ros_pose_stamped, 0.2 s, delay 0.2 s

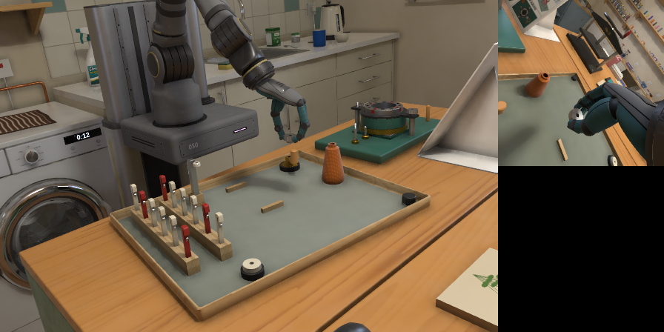R 508 -29 996, 0 -1 -100, 95 33 0, 19, tips 13 23 105, 18 55 106, 4 54 106. Base. Camera 1102 -629 1264, -72 59 -36, 66 75 -9
pose: {position: {x: 0.5081, y: -0.0288, z: 0.9959}, orientation: {x: 0.580, y: 0.814, z: -0.005, w: 0.002}}
gripper: {position: 0.0189}
thumb: {thumb_x: 0.0126, thumb_y: 0.0227, thumb_z: 0.1046}
index: {index_x: 0.0176, index_y: 0.0547, index_z: 0.1059}
middle: {middle_x: 0.0037, middle_y: 0.0537, middle_z: 0.1056}
base: {forward: 0.0000, left: 0.0000, turn_left: 0.000}

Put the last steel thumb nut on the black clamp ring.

pose: {position: {x: 0.4671, y: 0.0877, z: 0.9950}, orientation: {x: 0.316, y: 0.949, z: -0.003, w: -0.001}}
gripper: {position: 0.0041}
thumb: {thumb_x: 0.0136, thumb_y: 0.0345, thumb_z: 0.1016}
index: {index_x: 0.0170, index_y: 0.0465, index_z: 0.1038}
middle: {middle_x: 0.0040, middle_y: 0.0497, middle_z: 0.1042}
base: {forward: 0.0000, left: -0.0002, turn_left: 0.000}
